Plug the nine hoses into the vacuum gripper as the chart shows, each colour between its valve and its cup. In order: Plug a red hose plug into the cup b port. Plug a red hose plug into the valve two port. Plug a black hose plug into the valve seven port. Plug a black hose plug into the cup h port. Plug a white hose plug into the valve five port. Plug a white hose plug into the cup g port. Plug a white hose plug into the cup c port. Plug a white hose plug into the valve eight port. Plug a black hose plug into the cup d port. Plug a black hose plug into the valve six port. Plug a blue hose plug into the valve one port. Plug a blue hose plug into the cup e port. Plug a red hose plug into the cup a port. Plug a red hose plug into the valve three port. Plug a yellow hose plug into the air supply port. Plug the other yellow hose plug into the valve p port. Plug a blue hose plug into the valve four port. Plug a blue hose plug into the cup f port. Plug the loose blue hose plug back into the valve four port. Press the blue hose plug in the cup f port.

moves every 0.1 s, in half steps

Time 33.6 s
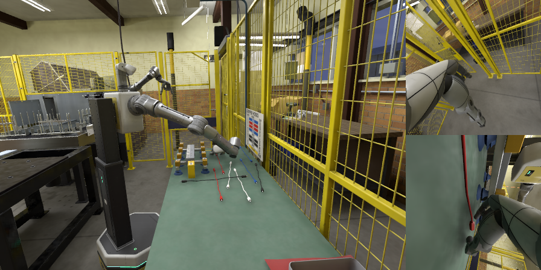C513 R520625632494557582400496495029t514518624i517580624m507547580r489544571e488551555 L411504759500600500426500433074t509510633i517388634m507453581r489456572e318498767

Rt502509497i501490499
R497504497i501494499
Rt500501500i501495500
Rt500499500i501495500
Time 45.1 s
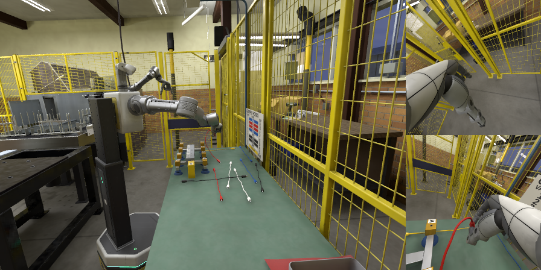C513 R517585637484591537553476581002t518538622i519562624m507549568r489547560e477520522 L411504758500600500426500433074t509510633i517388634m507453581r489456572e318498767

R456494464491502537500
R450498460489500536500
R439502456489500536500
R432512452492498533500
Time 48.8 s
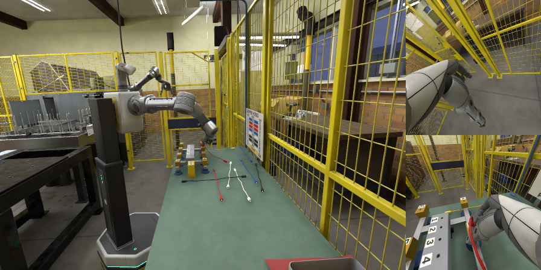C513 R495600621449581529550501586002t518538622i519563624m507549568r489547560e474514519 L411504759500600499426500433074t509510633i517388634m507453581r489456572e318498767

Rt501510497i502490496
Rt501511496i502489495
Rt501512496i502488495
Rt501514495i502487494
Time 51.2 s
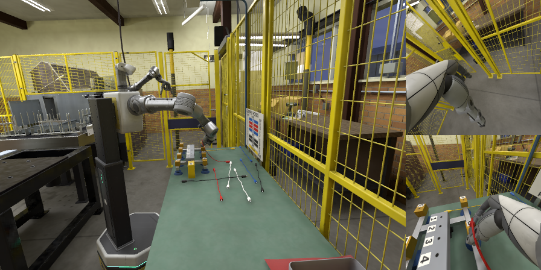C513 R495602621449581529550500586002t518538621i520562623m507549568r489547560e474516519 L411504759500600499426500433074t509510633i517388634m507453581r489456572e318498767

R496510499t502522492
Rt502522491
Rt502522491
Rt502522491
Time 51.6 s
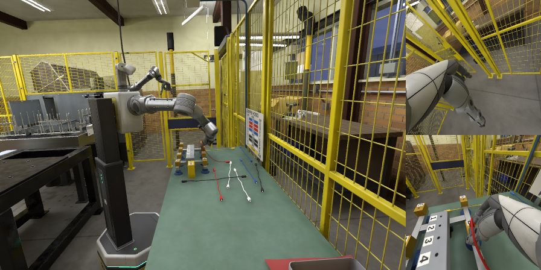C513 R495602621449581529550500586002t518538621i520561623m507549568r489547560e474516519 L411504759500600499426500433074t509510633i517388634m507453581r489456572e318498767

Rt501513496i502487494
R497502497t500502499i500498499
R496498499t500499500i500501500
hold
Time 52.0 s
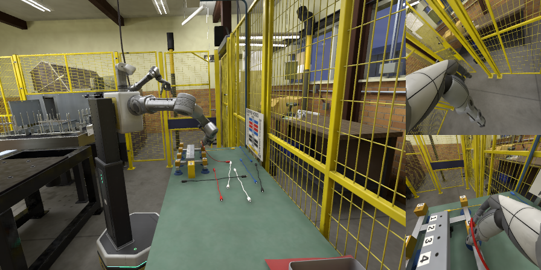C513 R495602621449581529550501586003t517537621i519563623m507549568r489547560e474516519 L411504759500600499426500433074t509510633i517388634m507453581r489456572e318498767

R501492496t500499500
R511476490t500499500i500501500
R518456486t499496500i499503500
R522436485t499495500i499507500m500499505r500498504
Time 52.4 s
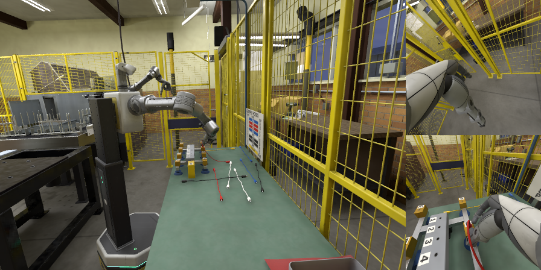C513 R497599620449581529550501586005t517535622i520564623m507549568r489547560e473513518 L411504759500600499426500433074t509510633i517388634m507453581r489456572e318498767

R522420485t500498500i499504500m500499506r500499505
R515406489t499496501i499505500m499500506r500499506
R507398496t499493501i499507500m499500506r500499506
R500394498t498490500i498509500m500499505
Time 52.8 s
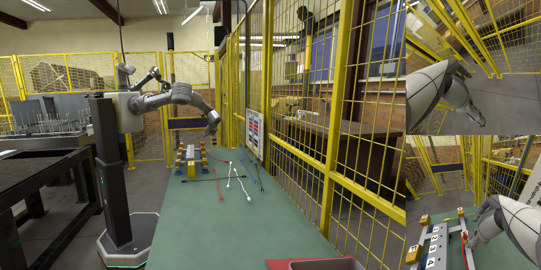C513 R501580618449581529550501586015t516529622i518572624m507548575r489545568e470500517 L411504758500600499426500433074t509510633i517388634m507453581r489456572e318498767

R498396500t500501500i500499500m500499504r500499504
R498402501502500500500t501505500r500499502
R498422501m500500502
R498458500i500498500m500500501
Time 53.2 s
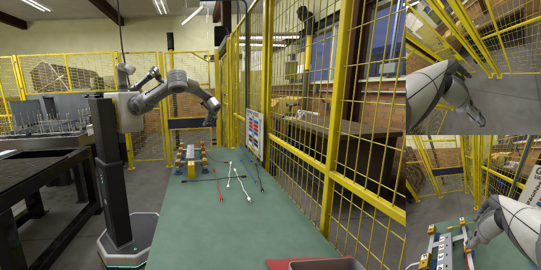C513 R501560618450581530551500586014t516530622i518572624m507547580r489544571e466485518 L411504759500600499426500433074t509510633i517388634m507453581r489456572e318498767

hold
hold
hold
R496498499
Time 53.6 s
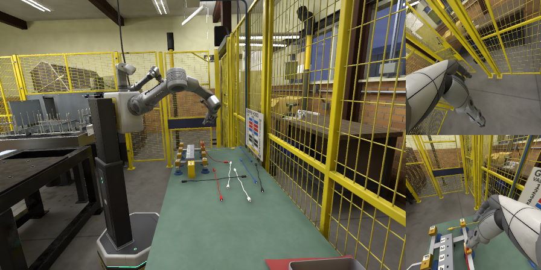C513 R502559618449581530550500586013t516530622i518571624m507547580r489544571e465484519 L411504759500600499426500433074t509510633i517388634m507453581r489456572e318498767

B499499498
B494495488
B487490472
B479485455
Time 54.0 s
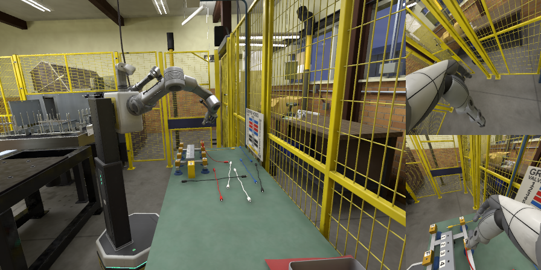C513 R501559611450581531554501584013t516530622i518571624m507547580r489544571e461484511 L416505755500600499423499436074t509510633i517388634m507453581r489456572e323498764

B473481443
B468477434
B466476429
B466477429
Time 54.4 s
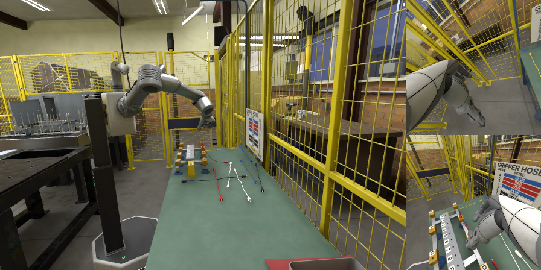C513 R494559566457581540568500573013t516530622i518571624m507547580r489544571e436484477 L436503723500600500413500451074t509510633i517388634m507453581r489456572e347498751

B469479435
B474481445
B480486458
B488491474
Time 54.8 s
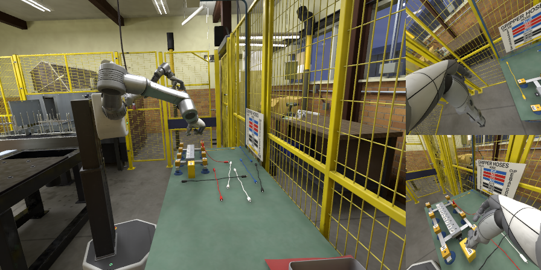C513 R480559529464581547579500561013t516530622i518571624m507547580r489544571e410485451 L449503693500600500406500466074t509510633i517388634m507453581r489456572e366498737

hold
hold
hold
hold
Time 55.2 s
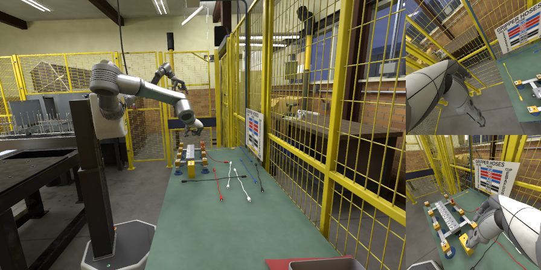C513 R479559527465581547580500560013t516530622i518571624m507547580r489544571e407485449 L451504691500600499405499468074t509510633i517388634m507453581r489456572e368498735

hold
hold
hold
hold
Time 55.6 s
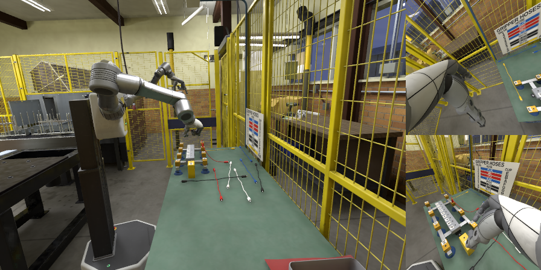C513 R479559526465581548580500560013t516530622i518571624m507547580r489544571e407484449 L451503690500600500405500468074t509510633i517388634m507453581r489456572e368498735

hold
hold
R509504490491504504500
R524512479482510508500
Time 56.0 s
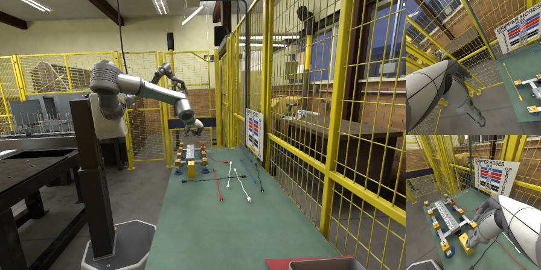C513 R480559526464581546581502559013t516530622i518571624m507547580r489544571e407485449 L451504691500600499405500468074t509510633i517388634m507453581r489456572e368498735

R537518474475516510500
R546522475473520510500
R550522474469524507500
R548522473468526502500
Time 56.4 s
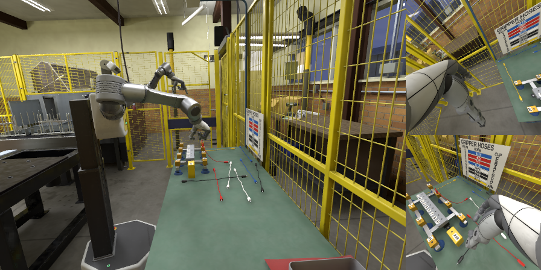C513 R488564521463585537586517548013t516530622i518571624m507547580r489543571e411496447 L451504691500600499405500468074t509510633i517388634m507453581r489456572e368498735

R546522473469526500500
R546522473471528499500
R548524473472528495500
R546526473471528491500
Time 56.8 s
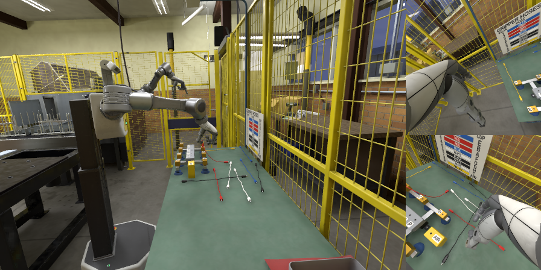C513 R500569514469592524594526524013t516530622i518571624m507547580r489543571e417504448 L451504691500600499405500468074t509510633i517388634m507453581r489456572e368498735

R546530473472528489500
R549534471475528485500
R549544471476526481500
R549556469476524480500
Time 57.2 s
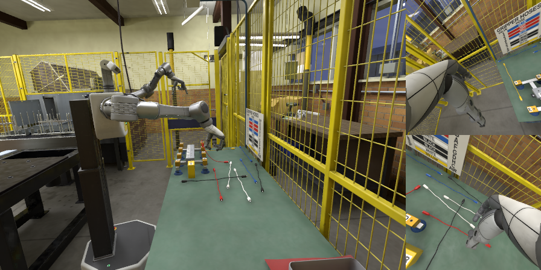C513 R511577507481597512598519501013t516530622i518571624m507547580r489543571e422514449 L451504691500600499405500468074t509510633i517388634m507453581r489456572e368498735

R549572469481522479500
R547584471485518480500
R539592475490512483500
R530594479493508486500
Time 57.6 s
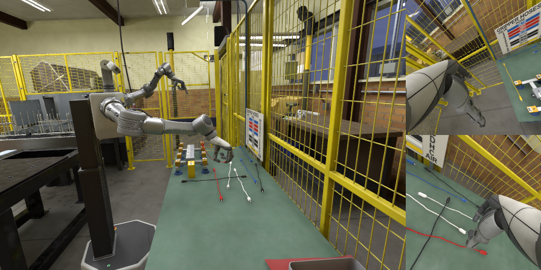C513 R522594501494600503599506487013t516530622i518571624m507547580r489543571e425529452 L451504691500600499405500468074t509510633i517388634m507453581r489456572e368498735

R523580483494506490500
R515562489496504493500
R507532496
R500510498499502496500
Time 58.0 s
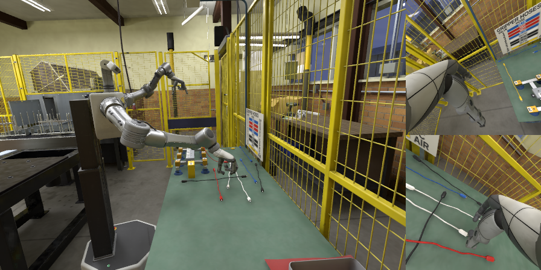C513 R526607498499600501599501484013t516530622i518571624m507547580r489543571e426539455 L451504691500600499405500468074t509510633i517388634m507453581r489456572e368498735

hold
hold
hold
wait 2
R498498500
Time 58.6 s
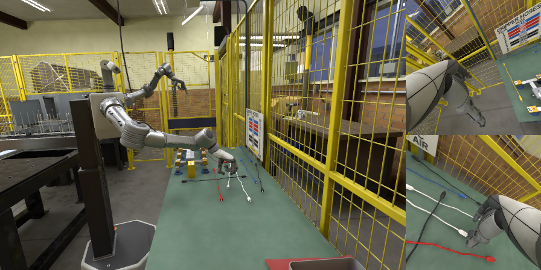C513 R527607498500600500599500483013t516530622i518571624m507547580r489543571e426540455 L451504691500600499405500468074t509510633i517388634m507453581r489456572e368498735

hold
hold
hold
R498520500
R499544498
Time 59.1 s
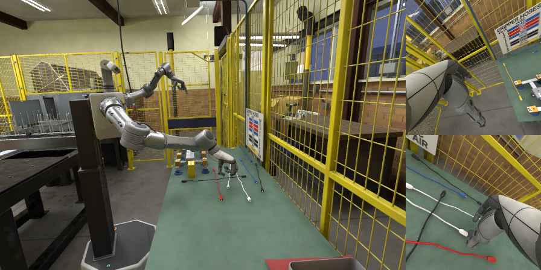C513 R527609498500600501599500483013t516530622i518571624m507547580r489543571e426541455 L451504691500600499405500468074t509510633i517388634m507453581r489456572e368498735

R497558495498498500500
R499558496e506534516
R499550498
R498540500
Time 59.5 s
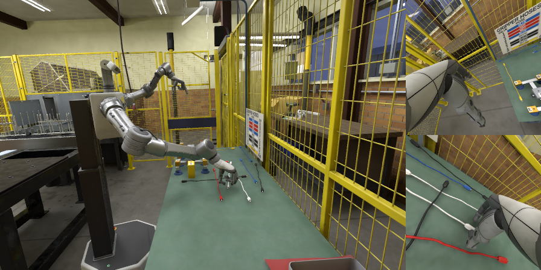C513 R527622497500600500599500484013t516530622i518571624m507547580r489543571e426547458 L451504691500600499405500468074t509510633i517388634m507453581r489456572e368498735

R498530501500500500500
R498520501
R498508501
hold
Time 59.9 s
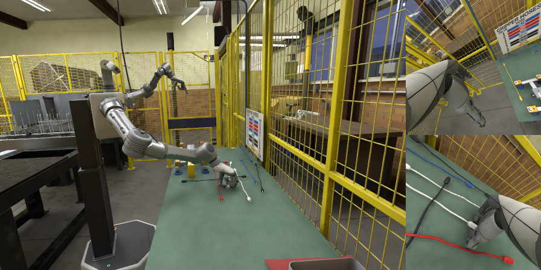C513 R527625497500600500599500484012t516531622i518571623m507547580r489543571e426551459 L451504691500600499405500468074t509510633i517388634m507453581r489456572e368498735

hold
Rt500501500i500499501
Rt501505500i501496501
hold
Rt501505500i500496500
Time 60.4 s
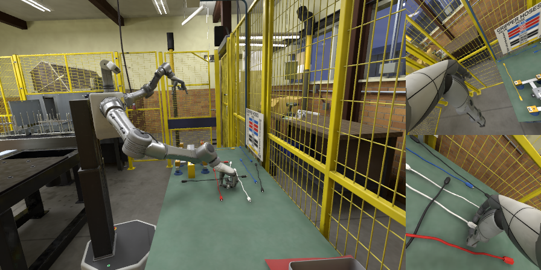C513 R527625497500600500599499484006t517535622i519568623m507547580r489543571e426551459 L451504691500600499405500468074t509510633i517388634m507453581r489456572e368498735

Rt501505500i500496501
R494506499i500496501
Rt500504500i500496501
R494506499t500504499i500497499
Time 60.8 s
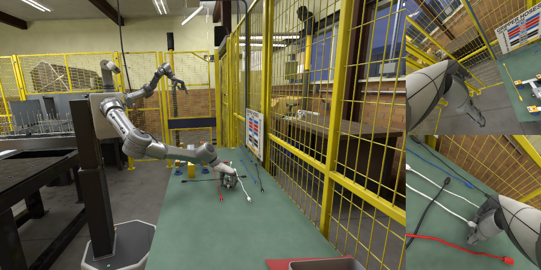C513 R527625497501600500599499484002t518538623i518565624m507547580r489543571e426551459 L451504691500600499405500468074t509510633i517388634m507453581r489456572e368498735

R494504499t501512495i502489495m500500497r500500497
R494498499t502519491i504482490
R496488499t502520491i504481490m500500496r500500497
R496474499t502520491i501481489m500500497r500500497
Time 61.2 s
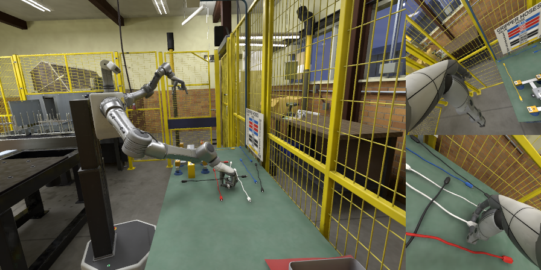C513 R527625497500600500599500484000t518540621i523564623m507547577r489544568e426550459 L451504691500600499405500468074t509510633i517388634m507453581r489456572e368498735

R498462501t502520492m500500497r500500497
R498454501t502520492i504481490m500500497r500500497
R498452500t502520492m500500497r500501497
R498466500t502520491m500500497r500501497
